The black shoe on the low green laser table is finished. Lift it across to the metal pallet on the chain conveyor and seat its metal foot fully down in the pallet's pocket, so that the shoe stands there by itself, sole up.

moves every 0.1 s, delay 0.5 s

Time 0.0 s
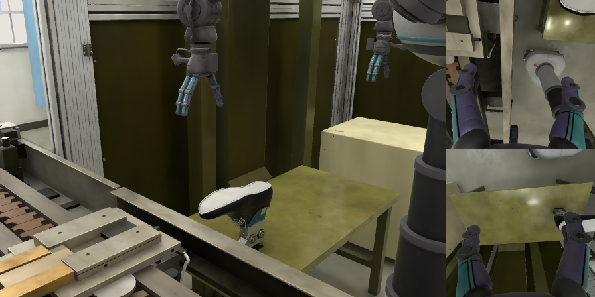C518 R606539530500600500432500427083t500450596i508549597m492549597e625448508 L490540440500600500569500573083t500550596i508451597m492451597e525457422

hold
L500500500500507500500t500497500i500503500m500503500
L500500500500519500500t500488504i500509503m500509503
L500500500500532500500t500499500i500501500m500501500
L500499499500543500500t500494501i500505501m500505501
L501499500500549500500t500483502i500514502m500514502
L501499500500551500500t500499500i500501500m500501500
L500500500500551500500t500506498i500495498m500495498
L499500500500551500500
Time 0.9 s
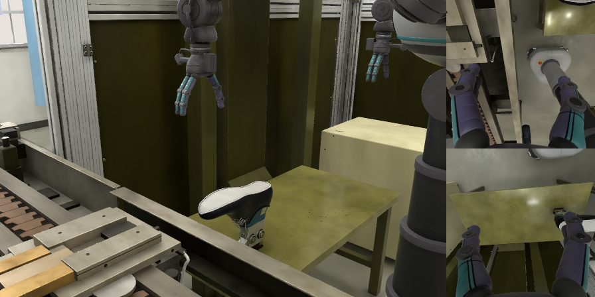C518 R606539530500600500432500427083t500450596i508549597m492549597e625448508 L490540440500600500586500551076t500543598i508456598m492456598e524457420

L500500500500544500500
L500500500500533500500i500498499m500498499
L500500500500520500500
L500499499500508500500
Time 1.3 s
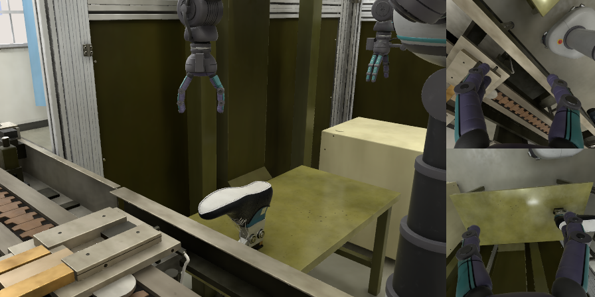C518 R606539530500600500432500427083t500450596i508549597m492549597e625448508 L490540440500600500597500478069t500540599i508459599m492459599e521457415

hold
hold
L501499502
L503493511502500500500
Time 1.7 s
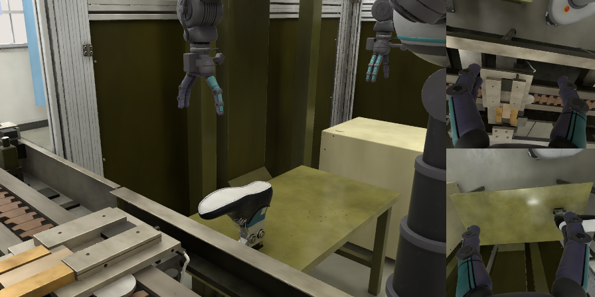C518 R606539530500600500432500427083t500450596i508549597m492549597e625448508 L490540440500600500574500432081t500546596i508454597m492454597e519459411

L506486521504501500500
L510479531506501501500
L512474538507500501500
L512471540507500501500
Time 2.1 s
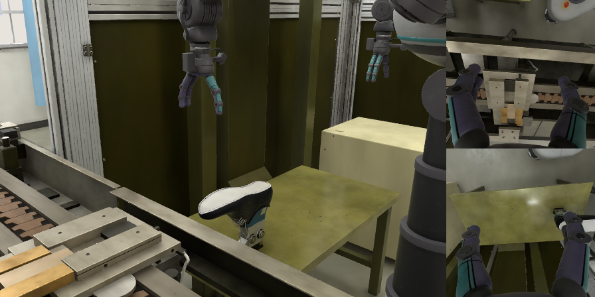C518 R606539530500600500432500427083t500450596i508549597m492549597e625448508 L490539440500600500573500431081t500547596i508454597m492454597e519458411

L513471541508501501500e509493509
L513470541508501501500
L513470541508501501500
L514472541508501501500
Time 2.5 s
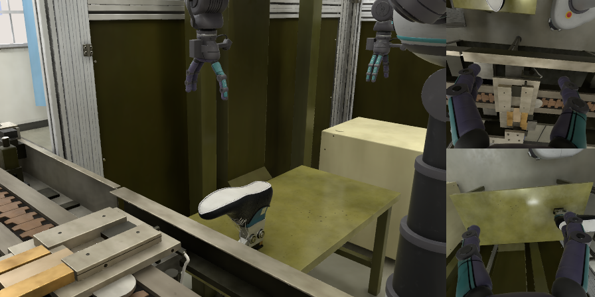C518 R606539530500600500432500427083t500450596i508549597m492549597e625448508 L494531453499600508572506431081t500547596i508454597m492454597e522455415

L515475541507501501500
L516479542507501501500
L518482544508501501500
L520488544508501501500
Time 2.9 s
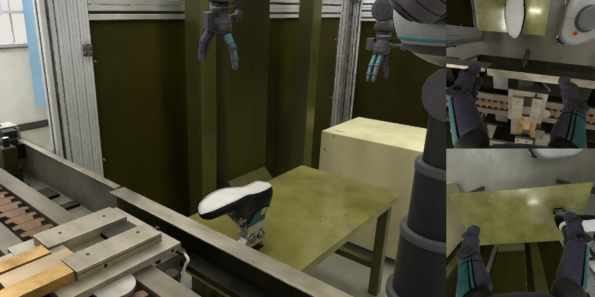C518 R606539530500600500432500427083t500450596i508549597m492549597e625448508 L499518471498598520571516431081t500547596i508454597m492454597e527452420

L522494542508501501500
L522501536507500501500
L520507530506500501500
L515509521504501501500
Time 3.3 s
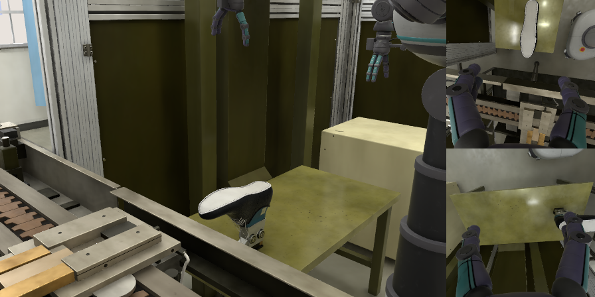C518 R606539530500600500432500427083t500450596i508549597m492549597e625448508 L507508490497595531570524432081t500547596i508454597m492454597e532453429

L510508512503501501500
L505504505
L502501501
hold
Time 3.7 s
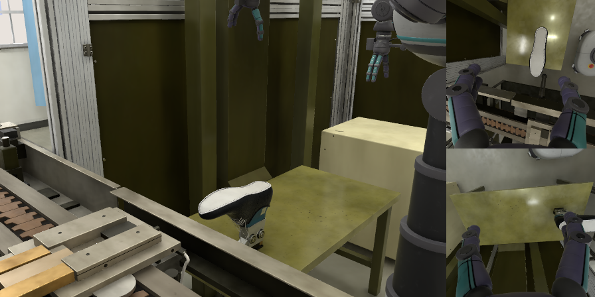C518 R606539530500600500432500427083t500450596i508549597m492549597e625448508 L516508507495591540569532435081t500547596i508454597m492454597e538458439

hold
hold
R500501499 L500501500
R500504500e500505500 L500504500e498506500
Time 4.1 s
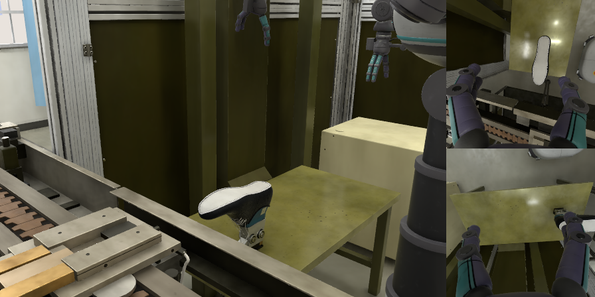C518 R606539530500600500432500427083t500450596i508549597m492549597e625448508 L519510510495590543568534435081t500547596i508454597m492454597e539460441

R500508500e501509499 L500508500e498510499
R500511500e501512499 L500511499e500512500
R500514500e500514500 L500514499e500514500
R501517500e500517500 L500517500e500518500
R500520499e500520500 L500521500e500521501
R500523499e499523501 L501523500e500522501
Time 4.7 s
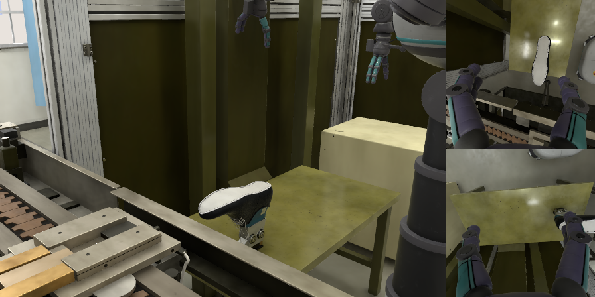C518 R606541530500600500432500427083t500450596i508549597m492549597e625450508 L519513510495590542568534435081t500547596i508454597m492454597e539462441

R500526500e498524503 L501525500e499523501
R500523500e499522502 L500523500e499521500
R500519500e500519500 L500519499e500519500
R500520500e499520500 L500520499e500520500
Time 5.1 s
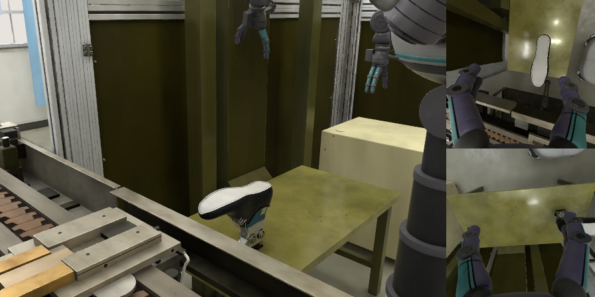C518 R606549530500600500432500427083t500450596i508549597m492549597e625458509 L519520510495590542568534435081t500547596i508454597m492454597e539470441

R500521500e499521500 L500521500e500521500
R500520500e500520500 L500520500e500521500
R500520499e500520500 L500520500e500521500
R501519499e501520500 L500519500e500520500
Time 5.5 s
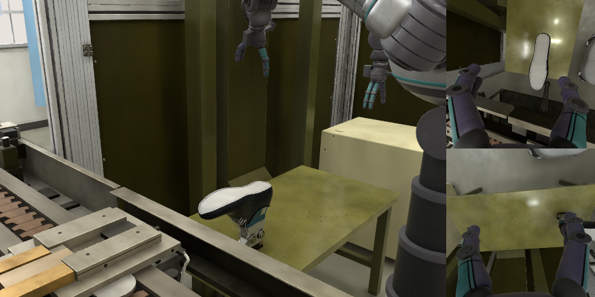C518 R606559530500600500432500427083t500450596i508549597m492549597e624468509 L519531510495590542568534435081t500547596i508454597m492454597e539479441

R500518500e501519500 L500518500e501519500
R500518500e500519500 L501518500e501519500
R500520500e499520500 L501520499e500520500
R500521500e500521500 L500520499e500521500
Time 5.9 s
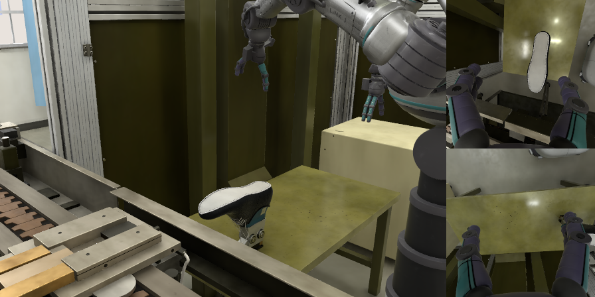C518 R606568529500600500432500427083t500450596i508549597m492549597e624477509 L519540510495590543568534435081t500547596i508454597m492454597e538488441

R500521500e500522500 L499521500e500522500
R500520500e501521500 L500520500e500522500
R501521500e500521500 L500521500e500521500
R501521499e500521500 L500521500e500521500
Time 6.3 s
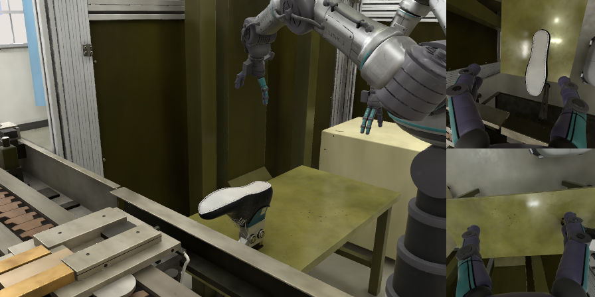C518 R606577530500600500432500427083t500450596i508549597m492549597e624485509 L519549510495590542568534435081t500547596i508454597m492454597e539497441

R500520499e500520500 L500520500e500520500
R500519500e500519500 L501519499e500519500
R500520500e499520500 L500520499e500520500
R500520500e500521500 L500520500e500521500
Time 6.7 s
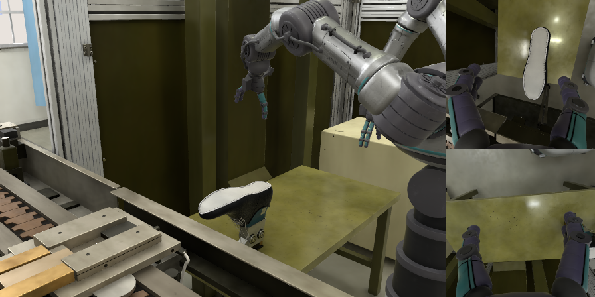C518 R606586530500600500432500427083t500450596i508549597m492549597e624495509 L519558510495590543568534435081t500547596i508454597m492454597e539506441

R500521500e500521500 L500521500e500521500
R500520500e501520500 L500520500e500521500
R500520500e500520500 L500520500e500521500
R500520500e500520500 L500520500e500521500
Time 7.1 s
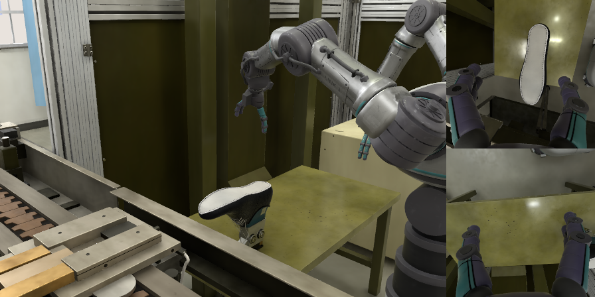C518 R606595529500600500432500427083t500450596i508549597m492549597e624504509 L519567510495590542568534435081t500547596i508454597m492454597e539515441

R500520500e500521500 L500521500e500521500
R500520499e500520500 L501520500e500520500
R500520499e500520500 L501519499e500519500
R500519500e501520500 L500518499e500520500
